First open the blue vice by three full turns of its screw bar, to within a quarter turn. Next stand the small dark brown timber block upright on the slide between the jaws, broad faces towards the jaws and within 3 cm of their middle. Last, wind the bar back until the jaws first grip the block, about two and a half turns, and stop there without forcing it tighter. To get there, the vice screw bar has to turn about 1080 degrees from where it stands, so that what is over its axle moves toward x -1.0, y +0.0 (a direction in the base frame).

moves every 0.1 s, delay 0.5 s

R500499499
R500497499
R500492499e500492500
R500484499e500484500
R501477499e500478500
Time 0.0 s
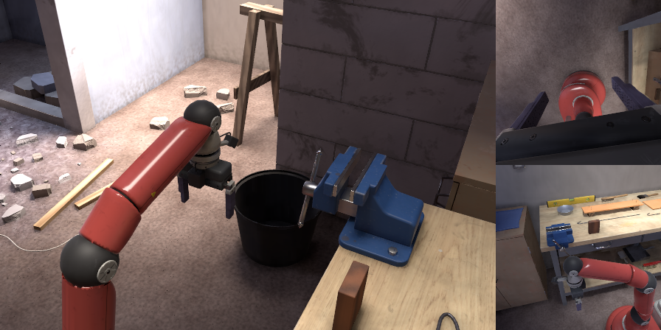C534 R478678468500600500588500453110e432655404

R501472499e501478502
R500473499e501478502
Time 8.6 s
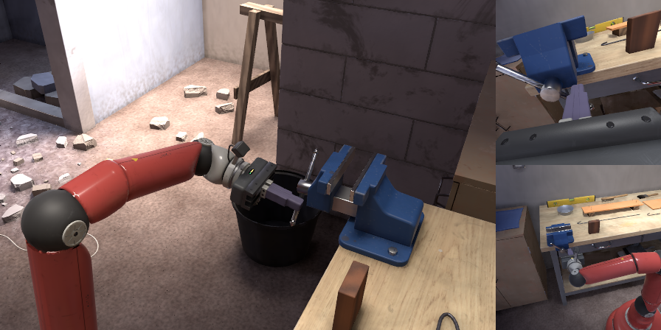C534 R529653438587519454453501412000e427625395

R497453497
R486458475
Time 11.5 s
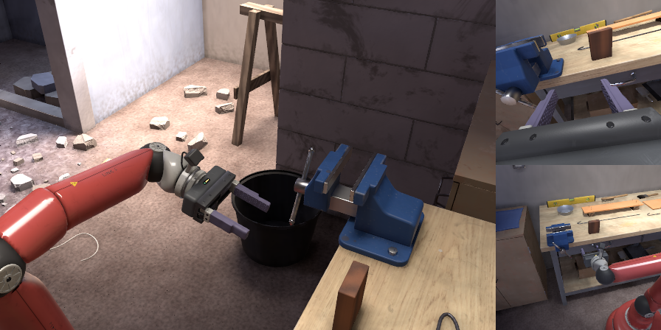C534 R506644417586524454453500412082e409627373

R533494469500500501500
R533495468500500501500
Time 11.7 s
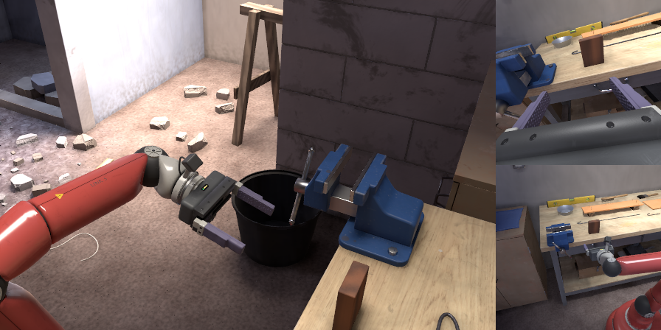C534 R507641407585526455453500412110e404629367

R531495471501500502500
R526495475
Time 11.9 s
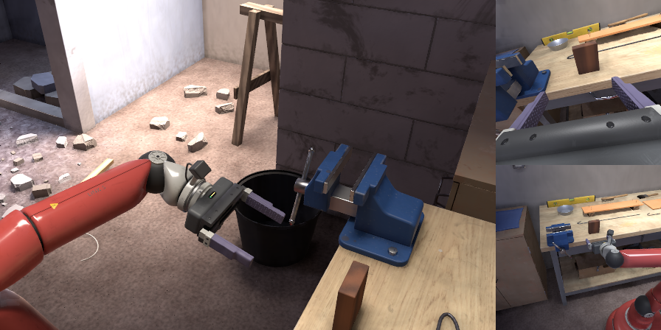C534 R512639399585527455453500412110e402630364

R516497486
hold
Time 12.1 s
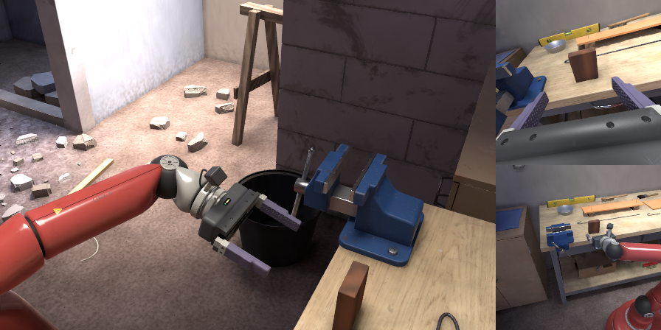C534 R518638392585528455453500412110e402630363

hold
hold
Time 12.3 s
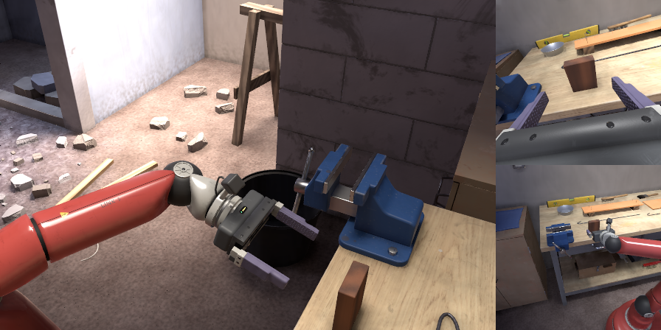C534 R525637386584529455453500412110e403630364

R500500500
hold
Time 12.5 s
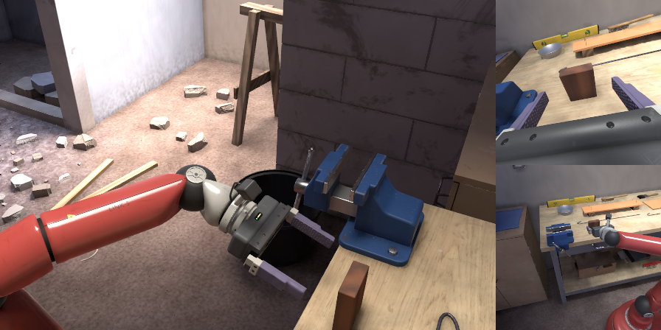C534 R530636381584531455453500412110e405629365

hold
R501500501
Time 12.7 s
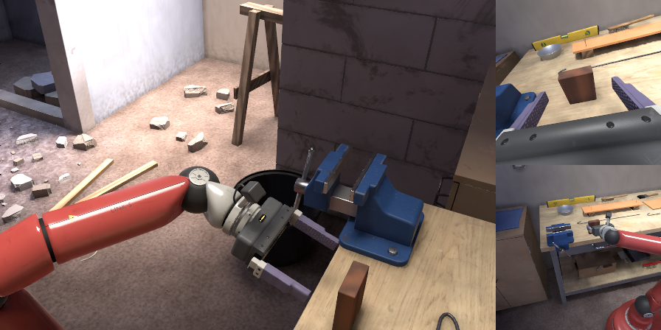C534 R530636380584530455453500412110e405629366

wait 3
R518506491
R534512482
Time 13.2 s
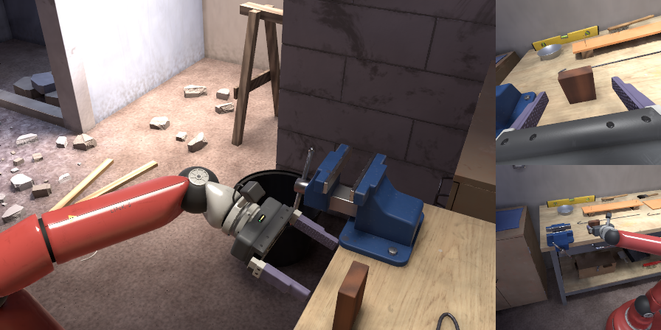C534 R530636380584530455453500412110e405629366

R536513482
R525508489500499500500e514497508
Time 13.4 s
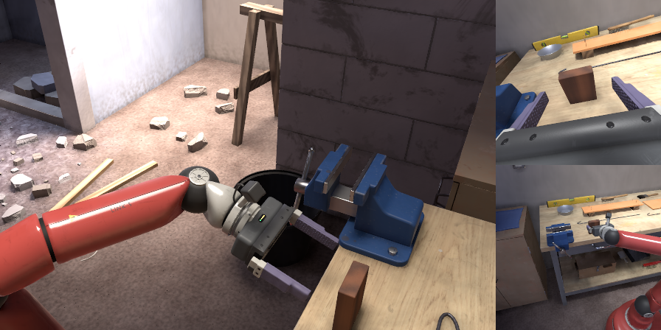C534 R530636381584530455453500412110e405629366

R513503495
hold
hold
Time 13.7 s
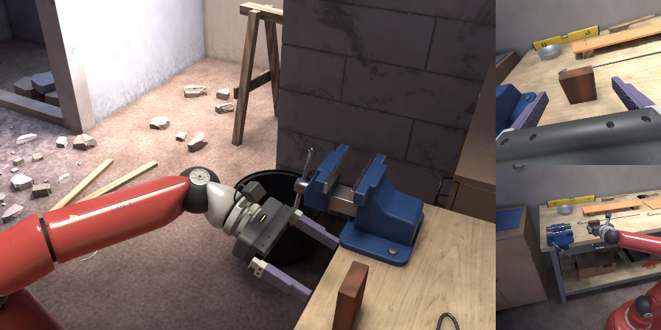C534 R532636380584530455453500412110e406629367

hold
hold
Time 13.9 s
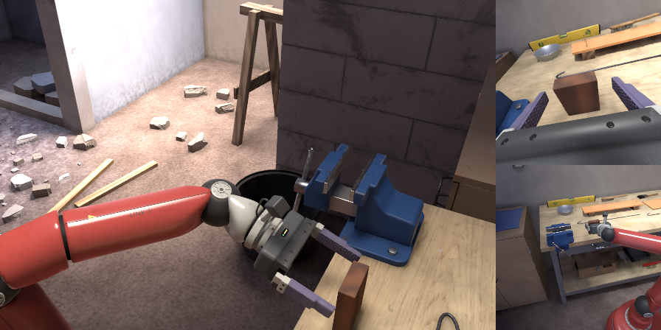C534 R541639375584531455453500412110e410627370

R500500500500500500460
R500500500500500500460
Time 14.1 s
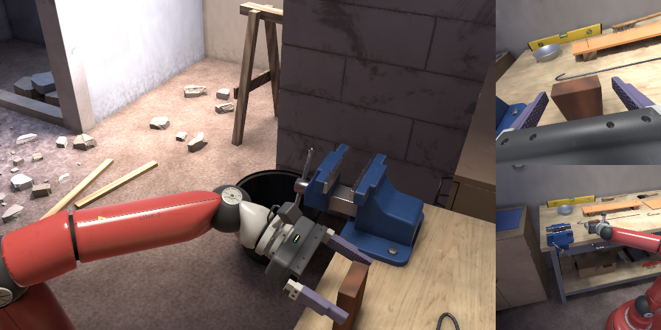C534 R544640374584531456454500411110e412627371

R500500500500500500460
R500500500500500500460
R500500500500500500460
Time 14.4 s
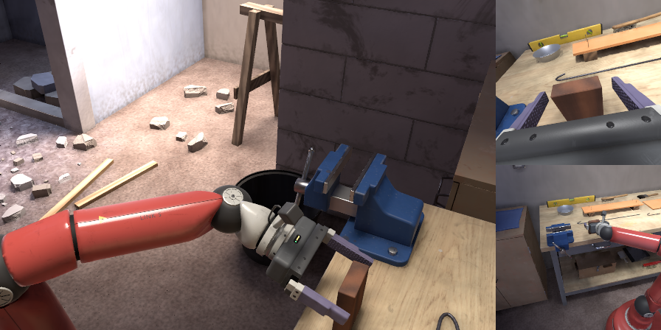C534 R544640374584531456454500411110e412627371

R500500500500500500490
R500500500500500500490
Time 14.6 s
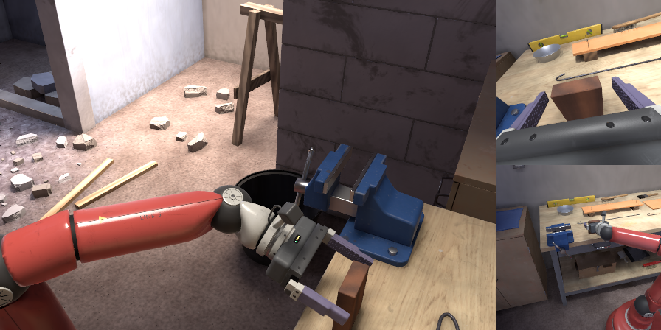C534 R544640374584531456454500411107e412627371

R500500500500500500490
hold
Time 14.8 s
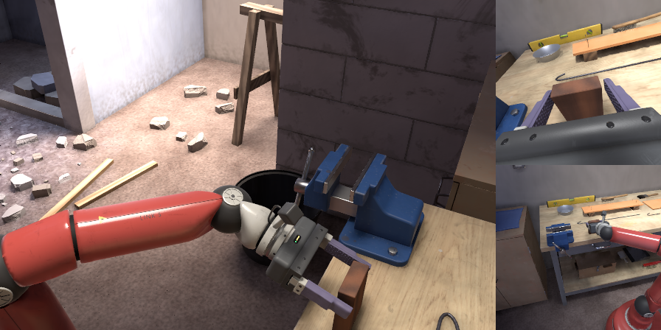C534 R544640374584531456454500411078e412627371

hold
hold
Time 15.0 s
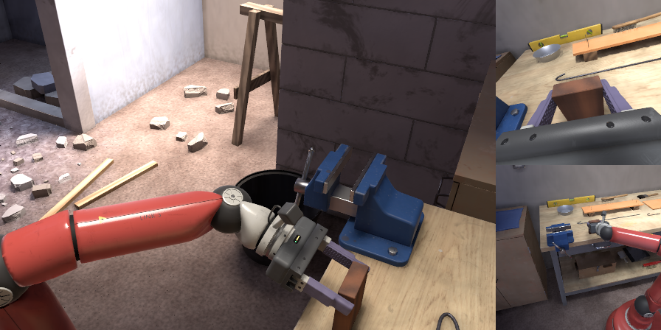C534 R544640374584530456454500411072e412627371

hold
R499490502
R497479506
R493470517
R488468528500501500500
R485472537
R484479541
R487485543
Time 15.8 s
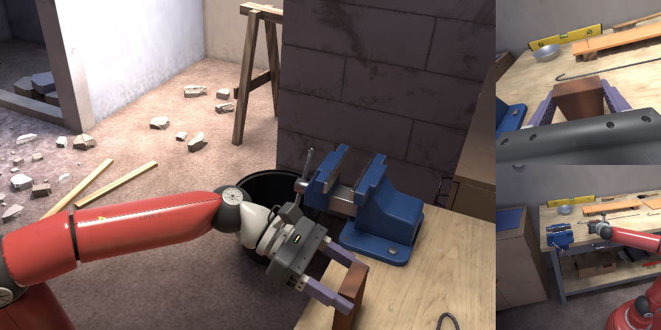C534 R544639374584531456454500411072e412627371

R491487543
R499491539
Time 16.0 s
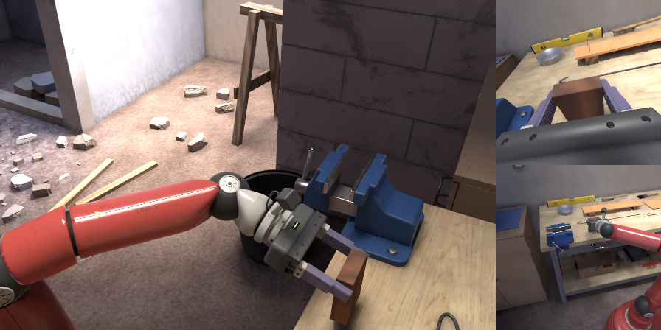C534 R542633377584531456454500411072e413627371

R506495532
R507499519
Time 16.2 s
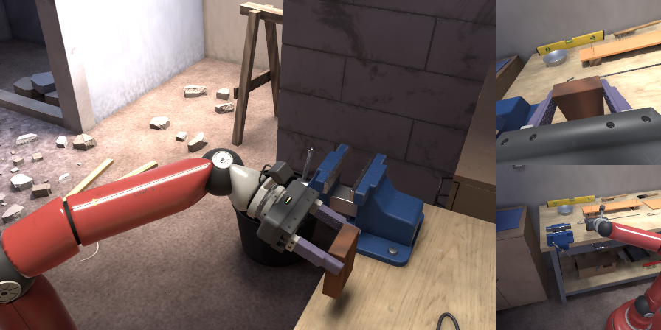C534 R539627384584531455453500412072e414627373

hold
hold
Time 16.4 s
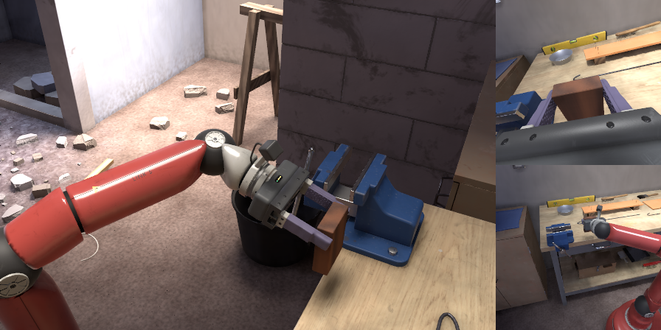C534 R536624393584531455453500412072e415626375

R499499498
hold
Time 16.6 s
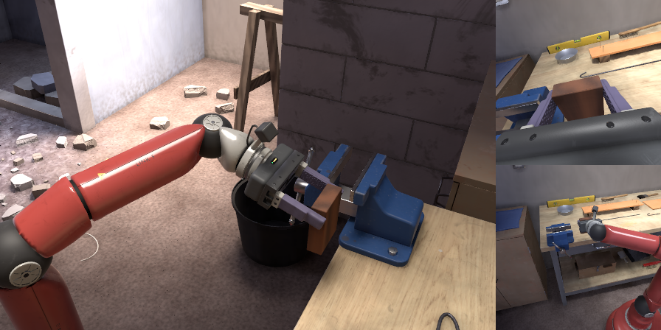C534 R535622402584531455453500412072e418626379

hold
hold
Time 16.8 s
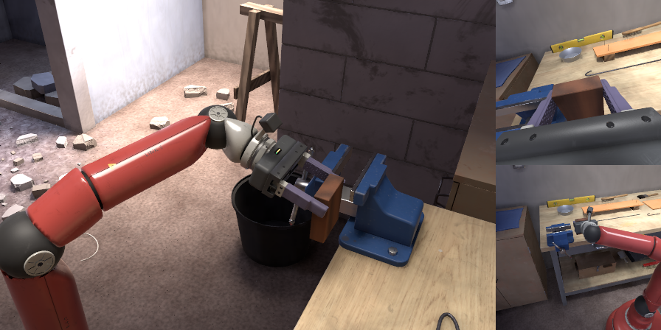C534 R537621406584531455453500412072e421625383

R500499499
hold
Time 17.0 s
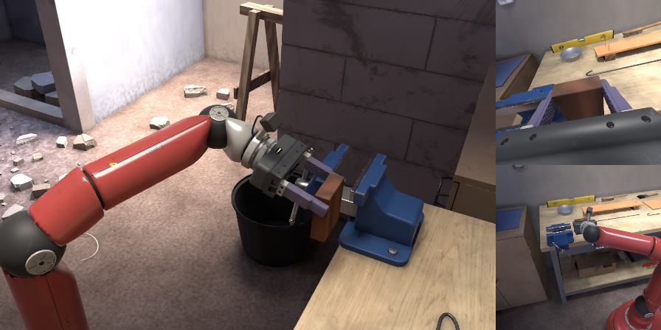C534 R537622407584531455453500412072e421625383

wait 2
R506499513
R514500527
R521502540
R524503543
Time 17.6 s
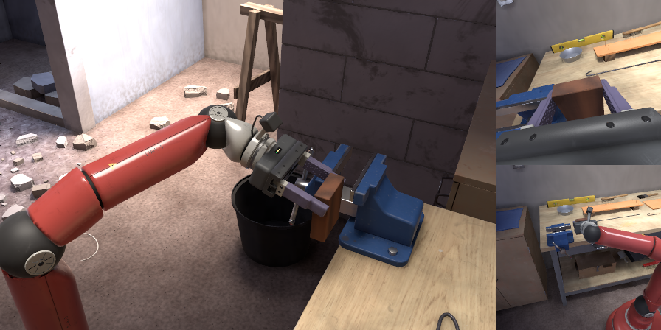C534 R537621407584531455453500412072e420625382

R522501543
R519500540
R513501530
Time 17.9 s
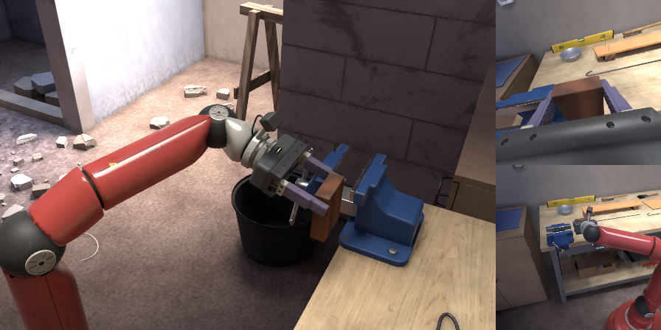C534 R538621408584531455453500412072e421625384

R509504519
R504502508
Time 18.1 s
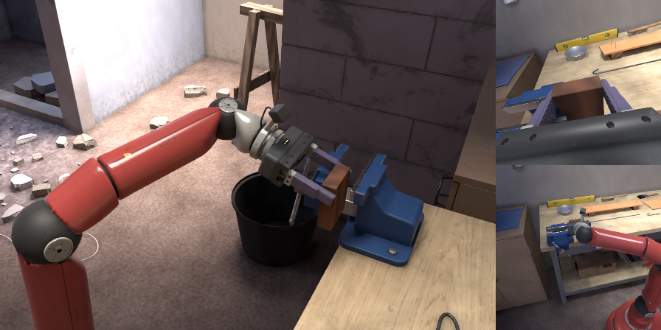C534 R542622416584531455453500412072e426625391

R501501502
hold
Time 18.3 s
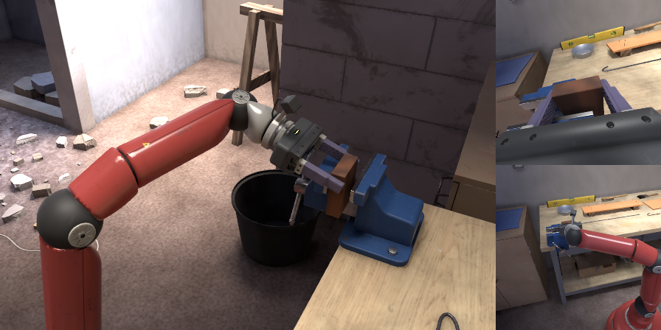C534 R547622425584531455452500412072e432626399

hold
hold
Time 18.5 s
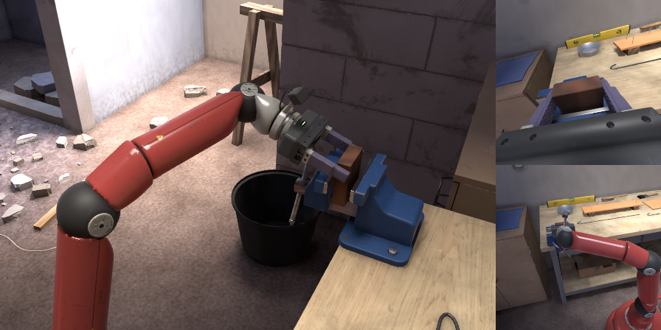C534 R550623432584531455453500412072e437628405

R500501499
R500503499
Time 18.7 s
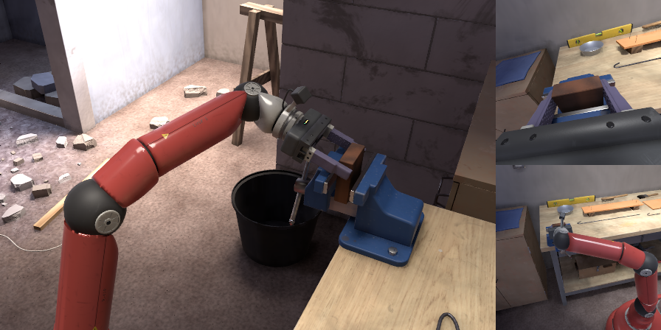C534 R552624435584531455453500412072e438628407

R500504499
R500504499
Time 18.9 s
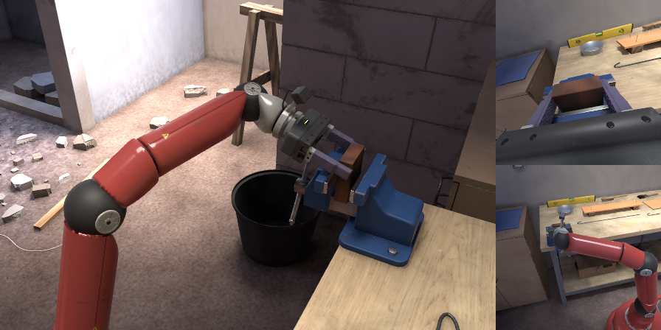C534 R551624435584531455453500412072e438628407

R500499499
hold
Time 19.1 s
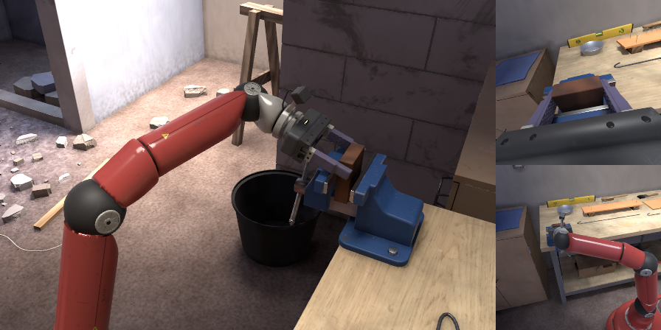C534 R551624435584531455453500412072e438628407

hold
hold
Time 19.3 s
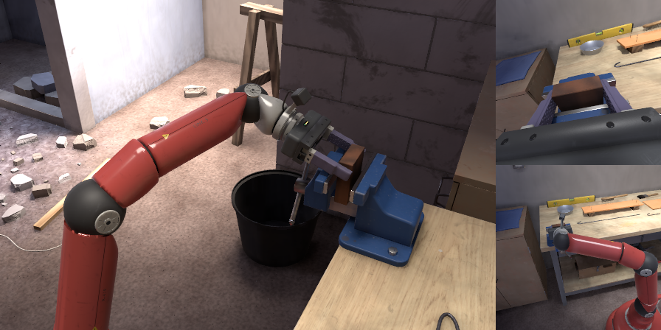C534 R552625435584531455453500412072e438628407

hold
hold
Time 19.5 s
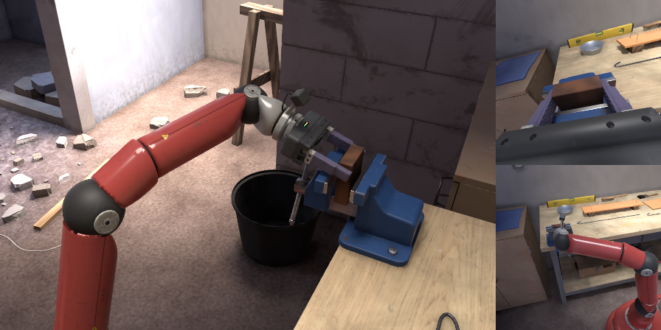C534 R551625435584530455453500412072e438628406

R500499499500500500522
hold
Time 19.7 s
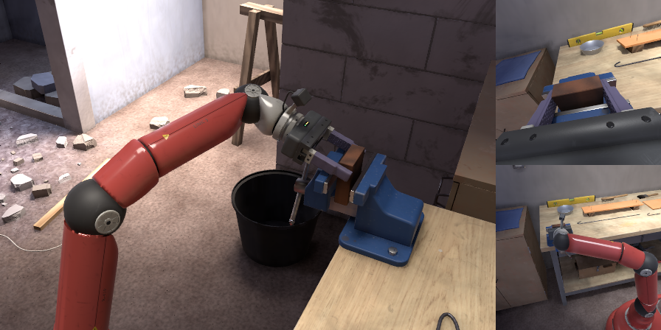C534 R552625435584531455453500412072e438628407

R500500499
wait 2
R495497501
R488495506
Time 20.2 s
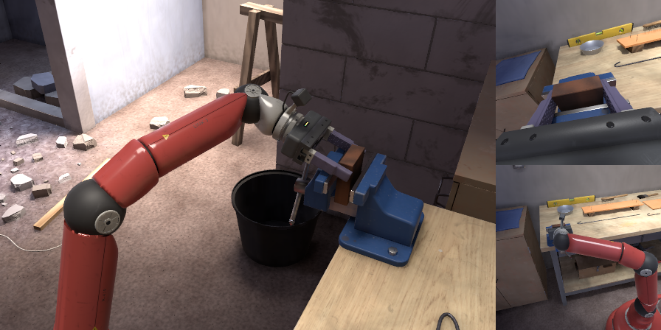C534 R552625435584531455453500412072e438628407

R477492512
R469490517
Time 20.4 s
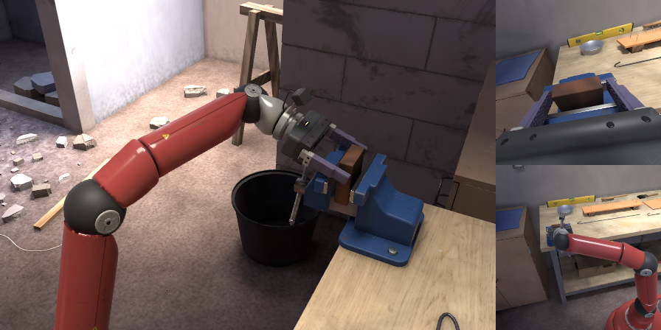C534 R552625435584531455453500412094e438628407

R473491515
R486496508
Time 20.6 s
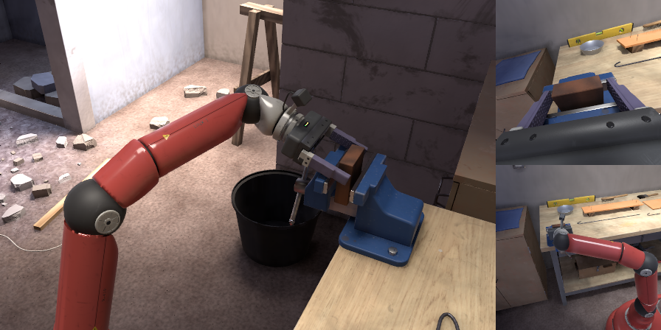C534 R552625435584531455453500412094e438628407

hold
R501500498
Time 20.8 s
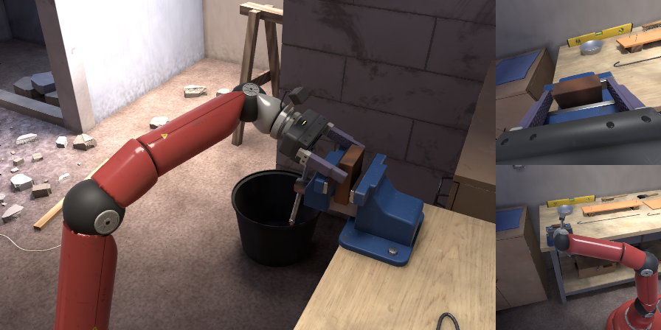C534 R550624436584531455453500412094e437628406

hold
hold
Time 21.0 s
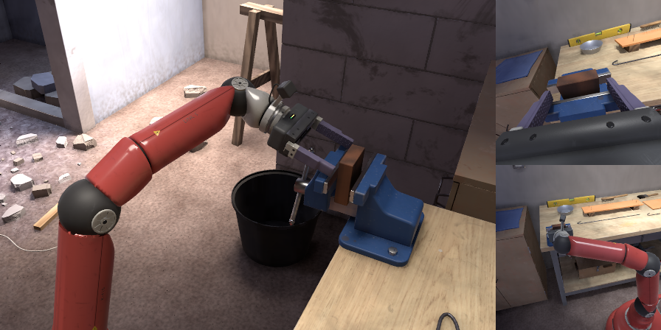C534 R544622439584531455453500412094e435628406

R479502504499500498460
R457504510498500497460
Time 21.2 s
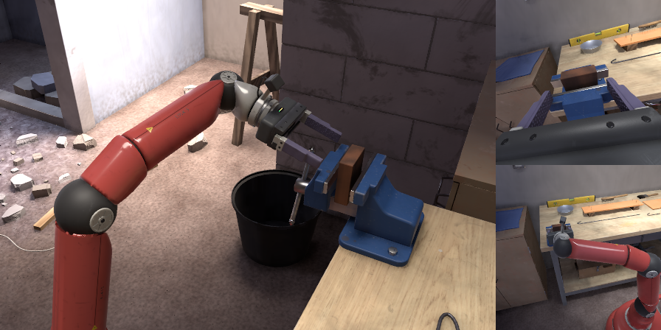C534 R540621442584531455453500412094e434628406

R444504514498500496460
R450509512498501496460
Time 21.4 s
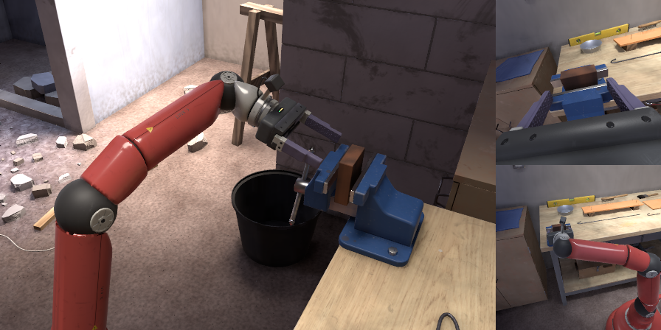C534 R540621442584531455453500412094e434628406

R472524504498500496460
R498537495498500496460
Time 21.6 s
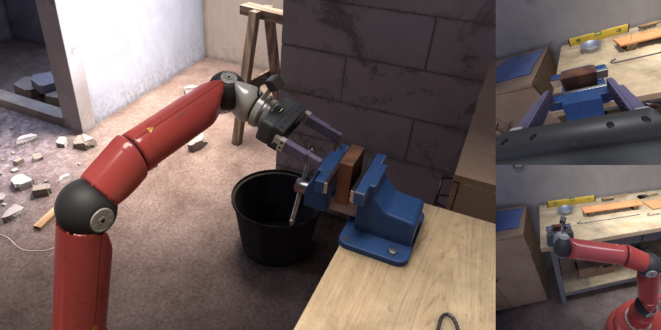C534 R540621442584531455453500412094e434628406

R521530485
R532515484
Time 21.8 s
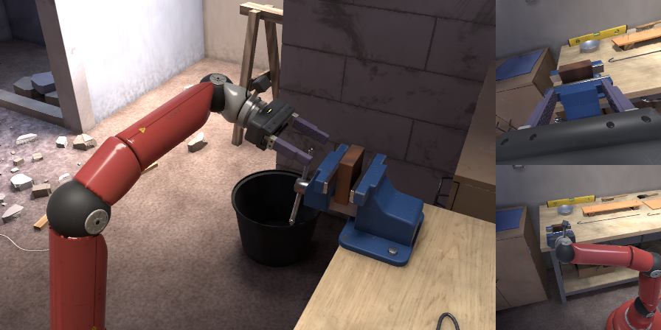C534 R532622444585528455453500412070e431627403

R529501498
R522498517
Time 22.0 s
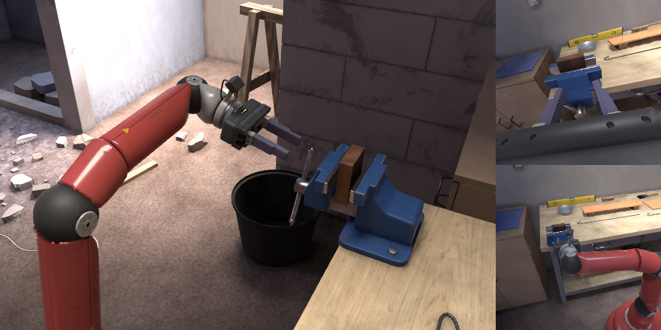C534 R521624447585525454453500412041e428626400

R518507532
R518521533
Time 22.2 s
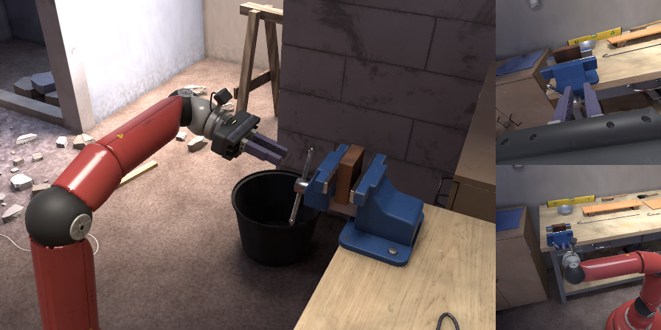C534 R519631446586521454453500412012e427626397

R514538524
R509550512500499500500
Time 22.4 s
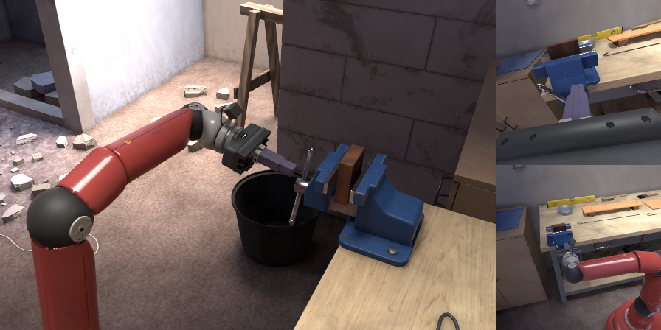C534 R526634443586521454453500412000e427626397

R498551491
R488544472
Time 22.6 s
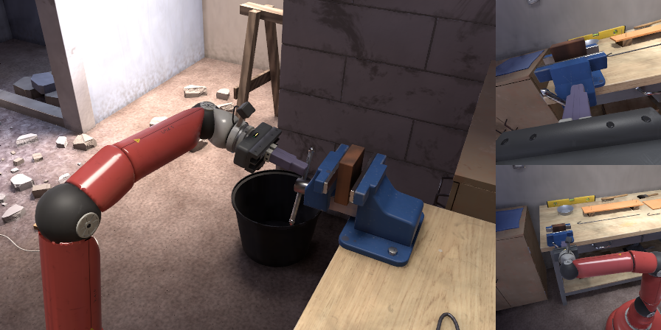C534 R531634446586521454453500412000e430626402

R482527460
R479506455
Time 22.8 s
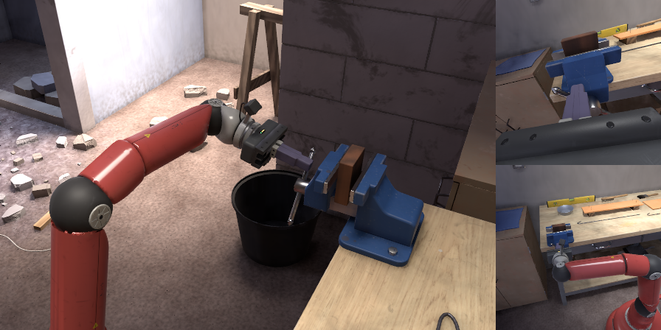C534 R534637452586521453452500412000e433628409

R481477459
R486458468
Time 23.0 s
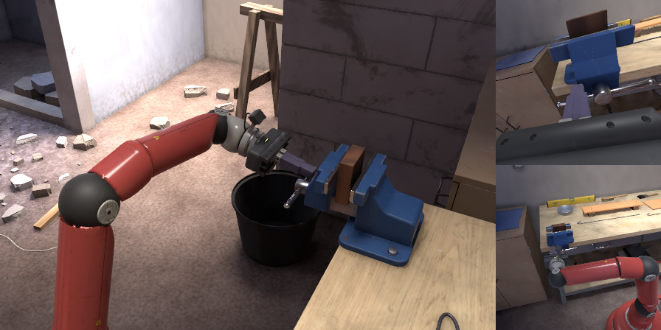C534 R536645454586520453452500412000e435629412

R497449490501502500500
R507450509
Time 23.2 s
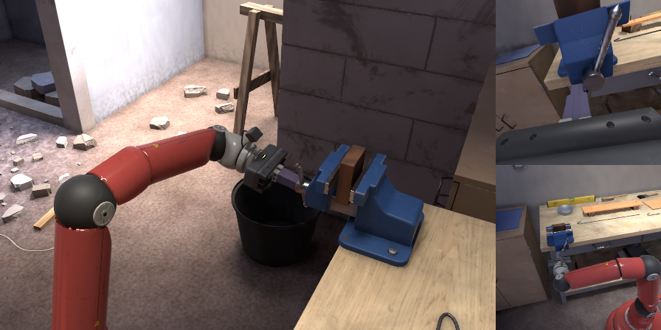C534 R534653450587519454453500412000e433628408

R516462525
R521482536
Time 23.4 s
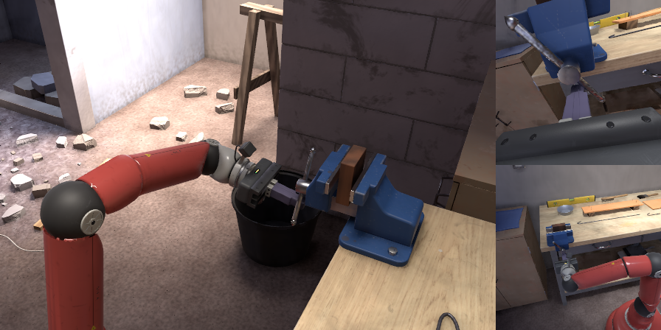C534 R530656444587520455454499411000e429626400

R523509541
R521526537
